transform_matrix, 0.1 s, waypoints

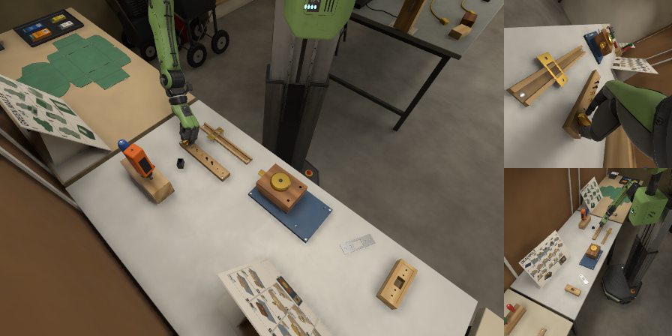R 232 -411 40, 35 -26 -90, 60 80 0, 13, tips 15 27 124, 15 66 125, 6 44 75, -10 40 67. Base. Camera 827 -103 806, -54 -5 -84, -10 99 1
matrix: -0.720 0.601 0.346 0.232 0.541 0.799 -0.262 -0.411 -0.434 -0.001 -0.901 0.040; gripper: 0.013; thumb: 0.015 0.027 0.124; index: 0.015 0.066 0.125; middle: 0.006 0.044 0.075; ring: -0.010 0.040 0.067
base: 0.000 0.000 0.000

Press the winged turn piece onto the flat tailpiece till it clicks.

matrix: -0.720 0.601 0.346 0.232 0.541 0.799 -0.262 -0.410 -0.435 -0.001 -0.901 0.041; gripper: 0.012; thumb: 0.014 0.028 0.125
